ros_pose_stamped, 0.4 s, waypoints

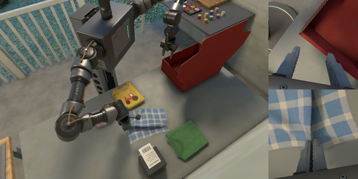R 357 -382 821, 15 8 -99, 61 -80 2, 2. L 395 171 971, -1 0 -100, 99 -11 -1, 50. Base. Camera 596 -693 1777, -29 50 -82, 89 44 -5
right_pose: {position: {x: 0.3573, y: -0.3822, z: 0.8210}, orientation: {x: -0.944, y: -0.319, z: -0.083, w: 0.017}}
right_gripper: {position: 0.0023}
left_pose: {position: {x: 0.3948, y: 0.1709, z: 0.9709}, orientation: {x: -0.746, y: -0.666, z: 0.007, w: 0.003}}
left_gripper: {position: 0.0497}
base: {forward: 0.0000, left: 0.0000, turn_left: 0.000}

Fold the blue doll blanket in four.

right_pose: {position: {x: 0.3819, y: -0.3636, z: 0.8214}, orientation: {x: -0.936, y: -0.341, z: -0.083, w: 0.019}}
right_gripper: {position: 0.0000}
left_pose: {position: {x: 0.3961, y: 0.1682, z: 0.9714}, orientation: {x: -0.746, y: -0.666, z: 0.007, w: 0.002}}
base: {forward: -0.0051, left: 0.0001, turn_left: -0.053}
